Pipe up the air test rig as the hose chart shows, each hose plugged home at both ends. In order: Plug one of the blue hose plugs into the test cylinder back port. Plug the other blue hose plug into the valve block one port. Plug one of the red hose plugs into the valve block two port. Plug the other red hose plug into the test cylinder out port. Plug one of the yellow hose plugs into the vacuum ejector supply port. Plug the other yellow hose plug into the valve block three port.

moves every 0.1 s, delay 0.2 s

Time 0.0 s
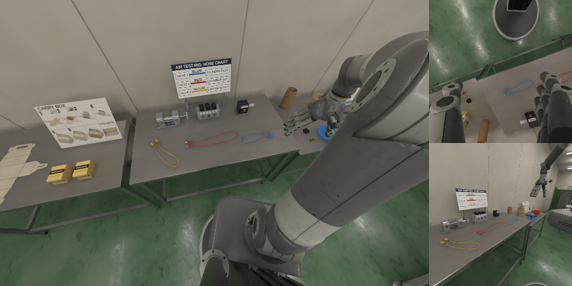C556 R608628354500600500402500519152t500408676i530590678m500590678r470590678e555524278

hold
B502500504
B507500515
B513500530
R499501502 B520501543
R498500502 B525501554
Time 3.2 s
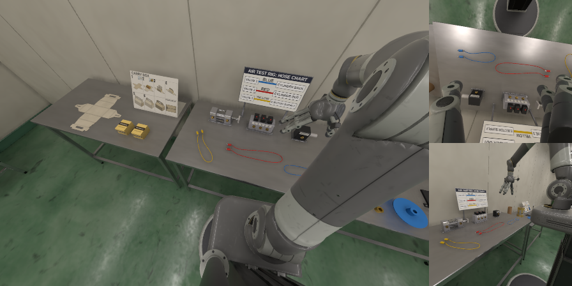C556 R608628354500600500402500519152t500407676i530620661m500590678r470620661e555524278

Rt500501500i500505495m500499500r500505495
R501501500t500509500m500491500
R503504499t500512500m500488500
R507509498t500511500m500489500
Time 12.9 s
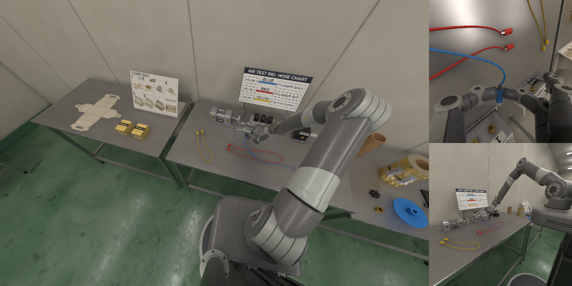C556 R551703404443576532434435537006t500483657i530595677m500513659r470597676e595571324

R445498528503490507500
R449500529503491506500
R456504530502493505500
R472511529502495504500
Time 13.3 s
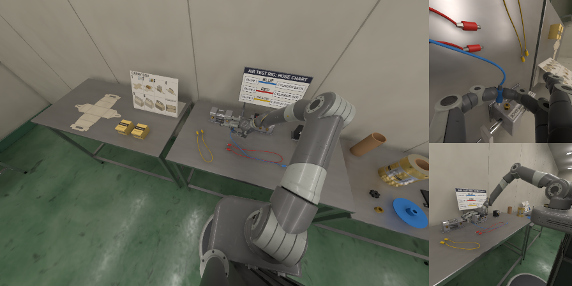C556 R527702417430567524436426523006t500483657i530595677m500513659r470597676e587582335

R492517526
R504517520501500501500
R505511512
R503506506
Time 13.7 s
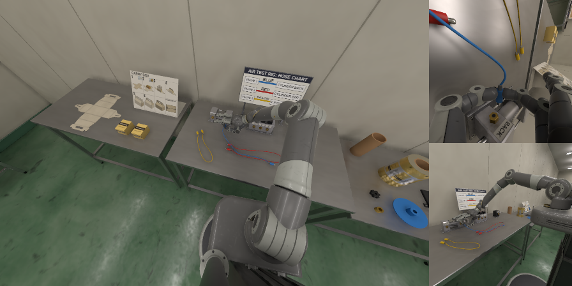C556 R520708428427564521438424518006t500483657i530595677m500513659r470597676e581596342

R502502503
R501501501
hold
hold
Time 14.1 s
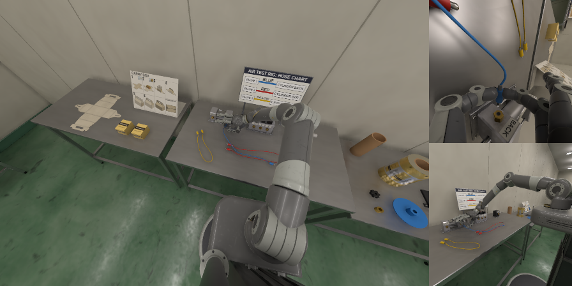C556 R521710430427564522438423518006t500483657i530595677m500513659r470597676e581599343

hold
R502499503501498499500
R504499506502497499500
R504499509502497500500
R503500509502498500500
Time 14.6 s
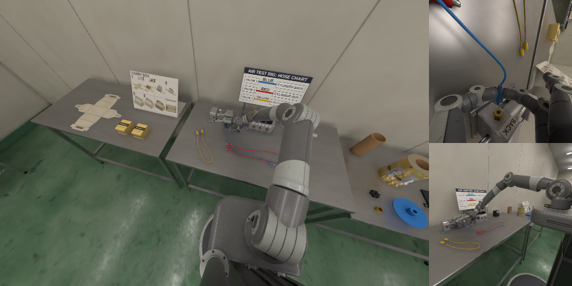C556 R522710432427565521437424516006t500483657i530595677m500513659r470597676e580599343

R502500508
R502500506
R502499506
R502500505
